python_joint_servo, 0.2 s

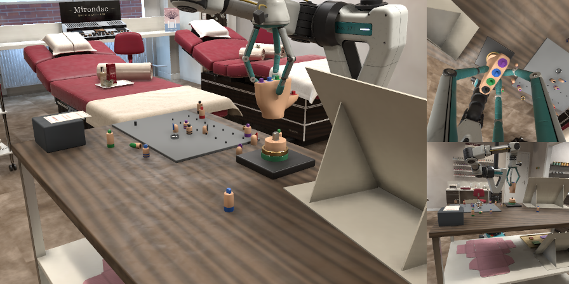R joints 111 24 -83 101 -73 100 -7, 432 19 1050, -1 1 -100, -7 -100 -1, 25, tips 0 -30 198, 10 9 197, -11 8 196. Torso joints 280. Base. Camera 1196 757 1285, -59 -74 -33, -78 63 -2
arm.servo_j([1.939, 0.416, -1.448, 1.755, -1.274, 1.745, -0.120])
arm.gripper.move(0.025)
arm.move_thumb(0.000, -0.030, 0.198)
arm.move_index(0.010, 0.009, 0.197)
arm.move_middle(-0.011, 0.008, 0.196)
torso.move(0.280)
base.move(0.000, 0.000, 0.000)

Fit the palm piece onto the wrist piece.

arm.servo_j([1.916, 0.401, -1.462, 1.772, -1.295, 1.716, -0.095])
arm.gripper.move(0.010)
arm.move_thumb(0.000, 0.003, 0.187)
arm.move_index(0.009, -0.013, 0.192)
arm.move_middle(-0.008, -0.013, 0.191)
